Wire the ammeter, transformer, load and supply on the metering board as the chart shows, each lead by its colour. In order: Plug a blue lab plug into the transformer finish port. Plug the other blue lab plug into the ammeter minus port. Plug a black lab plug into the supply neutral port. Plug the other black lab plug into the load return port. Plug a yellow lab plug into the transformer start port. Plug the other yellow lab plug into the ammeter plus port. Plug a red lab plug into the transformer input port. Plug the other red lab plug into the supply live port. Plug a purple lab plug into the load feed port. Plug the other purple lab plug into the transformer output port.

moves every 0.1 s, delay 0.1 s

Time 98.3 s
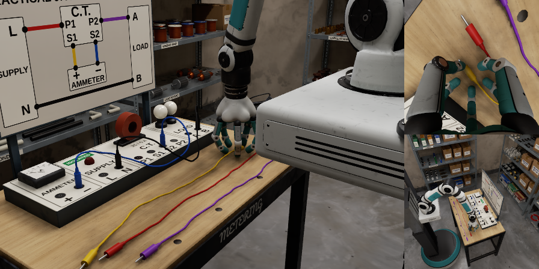C521 R525611517504600506441508419049t500467646i531490646m519526647r481526646l469490646e543457473

Rt500502501
Rt500499500i498501500m499498500r501498500l502501500
Ri496502500m498497500r502497500l504501500
Rt500498500
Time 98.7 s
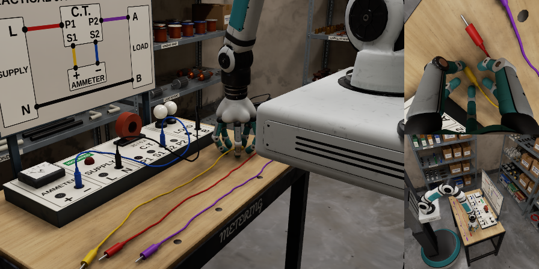C521 R525612517504600507441508419048t500466646i530490646m518525646r482525646l470490646e543458473

R501502499i496501500m498497500r503497500l504501500
R501502499500500500500i495501500m498497500r502497500l504501500
Rm498497500r502497500l504502500
Ri495501500m498497500r502497500l504502500
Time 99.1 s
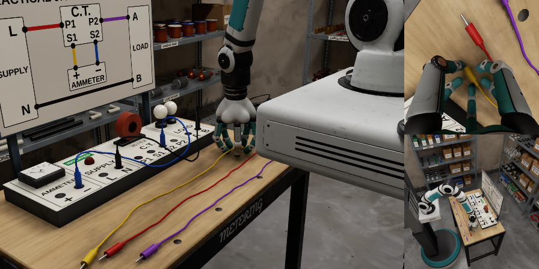C521 R525612517504600507441508419043t500465646i525492647m516522646r484522646l474491646e543458473

Ri495502500m498497500r502497500l504502500
Ri495502500m498497500r502497500l504501500
Ri495502500m498497501r502497501l504501500
Ri495502500m498497501r502497501l504501500
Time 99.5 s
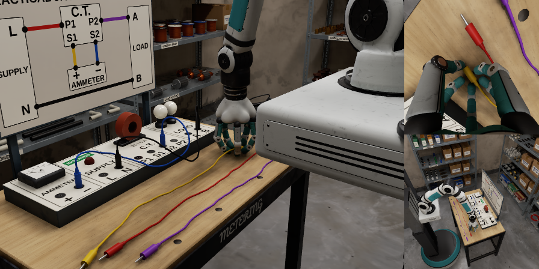C521 R525612517504600507441508419037t500465646i519494647m514518646r487518646l479493646e543458473

Ri495502500m498497501r502497501l504501501
Ri495502500m497496500r503496500l504501500
Ri494502500m497496500r503496500l505502500
Ri499500499m497496500r503496500l506502499
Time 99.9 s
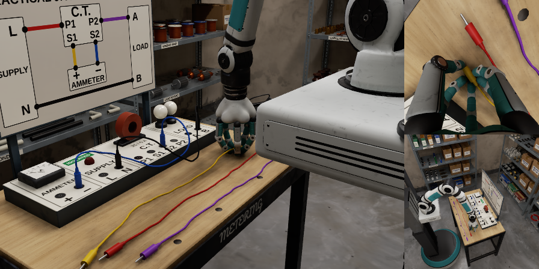C521 R525612517504600507441508419031t500465646i514496647m511514647r489514647l483494647e543458473

Rm497496500r503496500l505502500
R501500499m497496500r501500500l505502500
R501496499t500502500i495501498m498498498r502497498l503501498
R502488499t500505499i491503497m496496496r504495496l506502496
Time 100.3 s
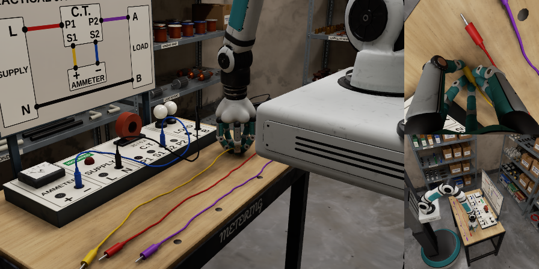C521 R525611517504600506441508419027t500465647i514496646m509511647r491512647l487496648e543457473

R501478499
R501477500i493502497l506502496
R501487500
hold
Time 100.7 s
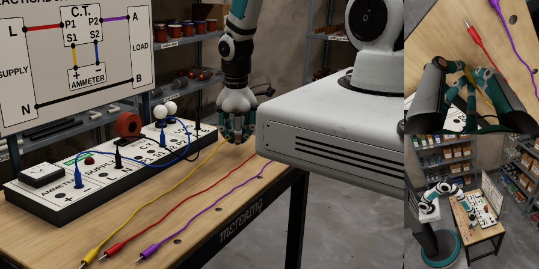C521 R525604517504600507441508419025t500466646i512496647m508511646r492511646l487496647e545453469

hold
R500499499i493502496
hold
R498496496t500507497i488503492m494492494r507492494l511504493
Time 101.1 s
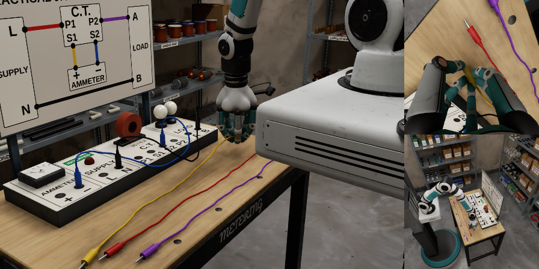C521 R525604517504600506441508419025t500466646i512496647m508511646r492511646l487496646e545452469

R493490489t500515494i478507485m488483487r513483487l521507486
R485480480499499501500t500522489i470509476m483476479r518476478l529509477
R476470472497495502500t500522489i470509476
R470463469494491504500t500513494i468511474m485480481r516479481l530510476
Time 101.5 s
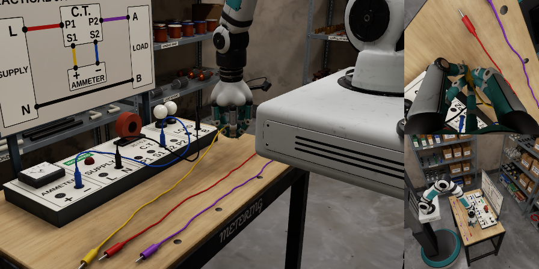C521 R520597510503600505443506418009t500476643i508496644m504505642r496505642l491496644e545448464

R466459474490487505500t500513494i473510479m487482484r514482483l526510480
R463458481488485506500
R459459490487484506500t500514493i472511478m486481482r515481481l527510478
R453464495487483506500i472511477m485481482l528510478
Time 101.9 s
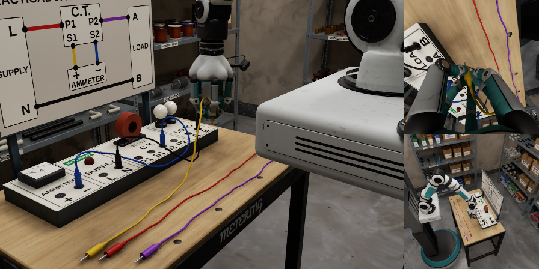C521 R501578499496599489463488408009t500476643i508496645m504505643r495505643l491496645e545440451

R447474496486484505500r516480481
R444488496486484504500
R445505496486484503500
R453520496488486503500m485481481
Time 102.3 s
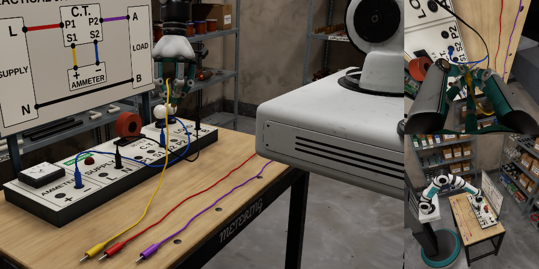C521 R480571497496596471484470406009t500476643i508496645m504505643r495505643l491496645e538445455

R470532497492491502500
R486535499496496501500
R495530500
R500520500
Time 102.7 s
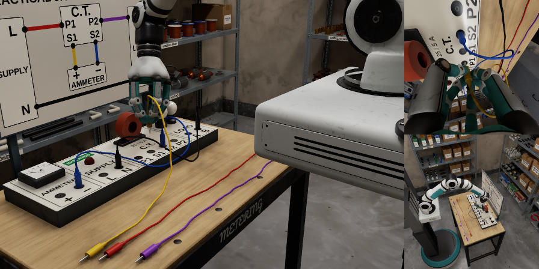C521 R468584495499592460496460408009t500476643i508496645m504505643r495505643l491496645e525461463

R502509500500500501500
Rt500515493r516480480l529511477
Rt500515492i471511476
Rm485480480
